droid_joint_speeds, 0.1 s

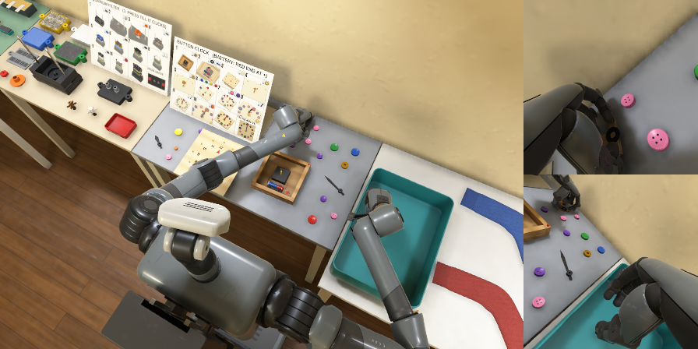R joints -2 79 -10 135 52 -59 37, 490 -279 146, 0 0 -100, 97 25 0, 32, tips 17 23 123, 26 71 125, 6 71 124, -15 72 121. L joints 51 10 -37 48 19 -53 34, 754 77 7, 0 0 -100, -100 9 0, 16, tips 17 -24 107, 26 -69 109, 6 -44 75, -13 -41 67. Torso joints 608. Base. Camera -41 -221 1283, 38 24 -89, 48 -88 -4

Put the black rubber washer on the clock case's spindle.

[-0.01, 0.00, 0.01, 0.01, 0.00, 0.00, 0.01, 0.67, 0.000, 0.000, 0.000, 0.000, 0.000, 0.000, 0.000, 0.000, 0.000, 0.000, 0.000, 0.000, -0.01, 0.01, 0.00, 0.03, -0.01, -0.01, 0.00, 0.91, 0.000, 0.000, 0.000, 0.000, 0.012, -0.009, 0.000, 0.000, 0.000, 0.000, 0.000, 0.000, 0.000, 0.000, 0.000, 0.00]
